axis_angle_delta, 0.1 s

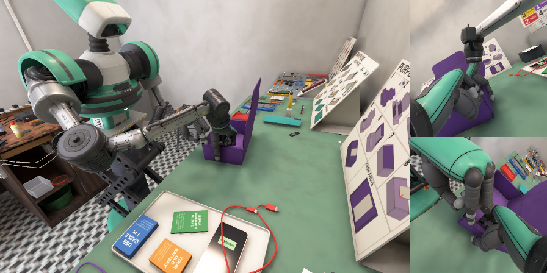R 526 -72 22, 1 -22 -98, -6 97 -22, 13, tips 15 27 124, 16 67 125, 6 43 72, -10 42 63, -21 39 57. L 477 -74 72, 69 -21 -69, -71 -1 -71, 0, tips 21 -44 81, 16 -52 126, 6 -43 75, -10 -40 67, -22 -38 60. Base. Camera 696 -570 395, -35 80 -49, 93 36 -8

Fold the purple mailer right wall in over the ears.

right position: 0.2 -0.1 0.5; rotation: 0.69 0.03 -0.72 0.1; gripper: 2.0; thumb: 0.0 -0.4 0.0; index: -0.1 0.5 0.0; middle: 0.0 0.0 0.2; ring: 0.0 -0.1 0.2; little: 0.0 0.0 0.1
left position: 0.2 0.1 -1.7; rotation: 0.54 0.84 0.10 1.8; thumb: 0.1 0.0 0.0; index: 0.4 2.0 -0.8; middle: 0.0 0.0 0.0; ring: 0.0 0.0 0.0; little: 0.0 0.0 0.0
